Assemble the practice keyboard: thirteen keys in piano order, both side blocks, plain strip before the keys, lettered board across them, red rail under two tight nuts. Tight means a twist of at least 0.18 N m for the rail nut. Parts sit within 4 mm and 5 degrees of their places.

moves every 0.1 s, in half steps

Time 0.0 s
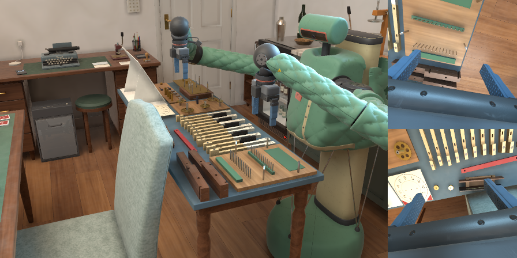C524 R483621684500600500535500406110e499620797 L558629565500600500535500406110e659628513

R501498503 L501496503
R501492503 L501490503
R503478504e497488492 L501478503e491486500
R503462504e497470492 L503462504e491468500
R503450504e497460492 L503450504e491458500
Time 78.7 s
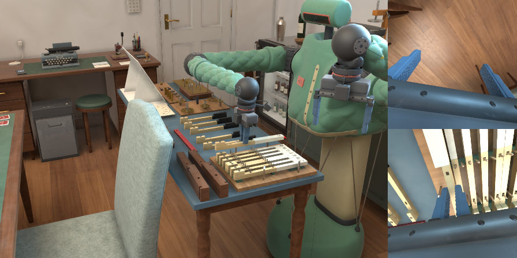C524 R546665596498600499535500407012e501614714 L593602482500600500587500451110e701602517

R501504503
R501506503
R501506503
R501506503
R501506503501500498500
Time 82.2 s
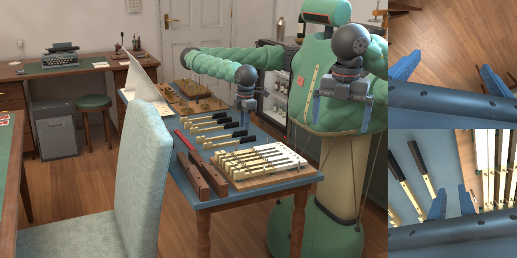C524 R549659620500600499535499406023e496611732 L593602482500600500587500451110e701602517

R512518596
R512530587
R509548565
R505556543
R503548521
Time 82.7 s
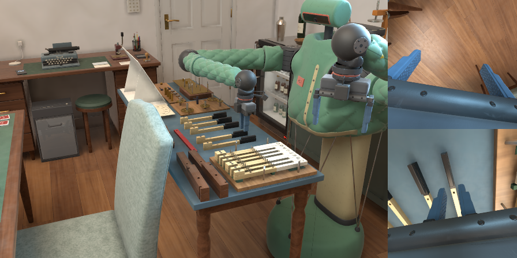C524 R551669637500600499535499406023e493617749 L593602482500600500587500451110e701602517

R503532508
R503514504
hold
hold
hold
R499504502
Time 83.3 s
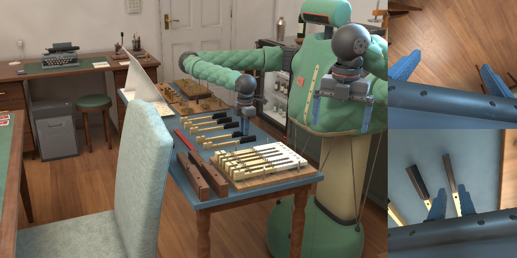C524 R551674638500600500535500406023e493620750 L593602482500600500587500451110e701602517

R500512500
R502520501
R501526503
R501522503
R501516503
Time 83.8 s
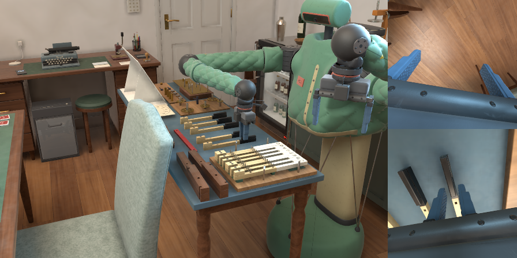C524 R551680638500600500535500406023e493624750 L593602482500600500587500451110e701602517

hold
hold
R501498503500500500477
hold
hold
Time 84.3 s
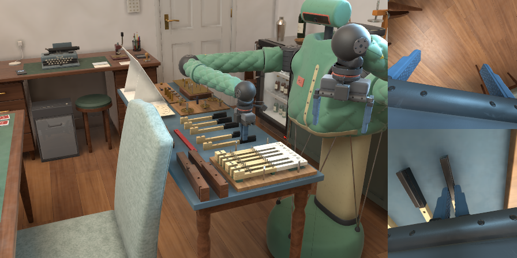C524 R551681638500600500535500406009e493624750 L593602482500600500587500451110e701602517

hold
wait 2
R502484501
R503470499
R504446493
R506426483
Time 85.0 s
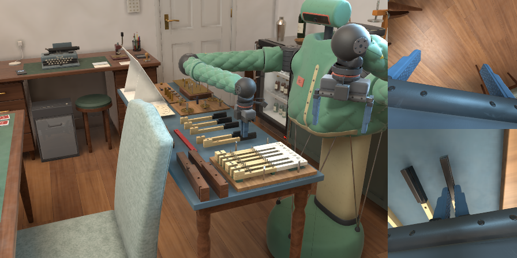C524 R551677638500600500535500406009e493621749 L593602482500600500587500451110e701602517

R515418463
R525428443e513454426
R530448423499500502500e518466408
R534468412e523486397
R534486407499500502500e529492396
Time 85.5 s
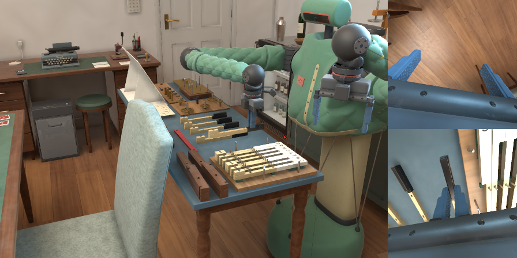C524 R557659619500600500535500406009e497611730 L593602482500600500587500451110e702601517

R534494407e532496397
R537496406
R536494408496500503500
R537498406
R535496405
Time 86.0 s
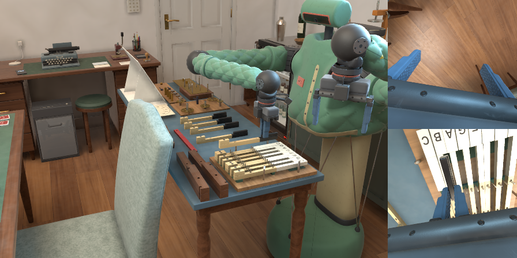C524 R565659596499600500535500406009e506609703 L593602482500600500587500451110e701602517

R534498407
R534502407
R531508417498498504500
R526514432
R516520459497500501500
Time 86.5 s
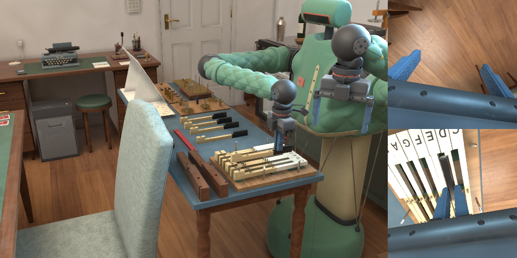C524 R575661569497600500536501407009e519609682 L593602482500600500587500451110e701602517

R505520485
R498510499
R501500503
hold
hold
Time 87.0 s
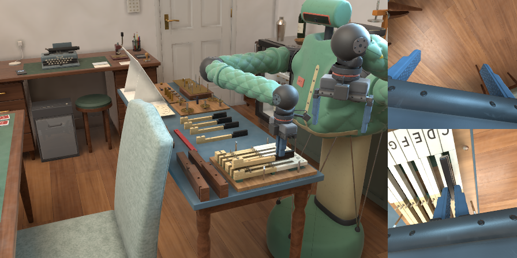C524 R575664566498600499536500407009e520611680 L593602482500600500587500451110e701602517

hold
R501500503
R498502504
R499504502
R501506503
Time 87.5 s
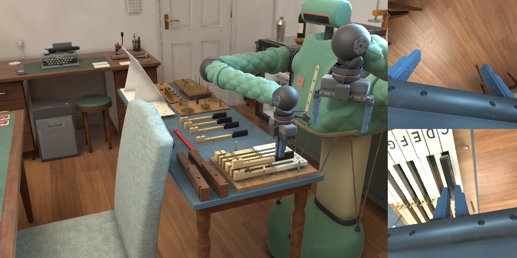C524 R575665566498600499536500407009e520612680 L593602482500600500587500451110e701602517

R503508504
R501508503
R501504503502500496500
R501502503502500492500
R501502503502500492500
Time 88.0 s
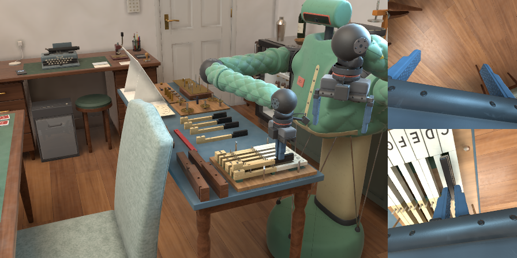C524 R575667566500600500536500407009e519614680 L593602482500600500587500451110e701602517

R499504502
R501506503501500498500
R501506503
R501508503
R501508503
